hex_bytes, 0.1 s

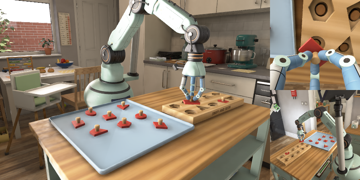R 240 238 774, 0 100 0, 97 0 24, 13, tips 0 -14 146, 13 8 147, -13 7 147. Base. Camera 1224, 0 26 97, 100 0 0

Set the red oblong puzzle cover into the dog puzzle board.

85991C8057EF804783FFF800800800800800800800800800800800800
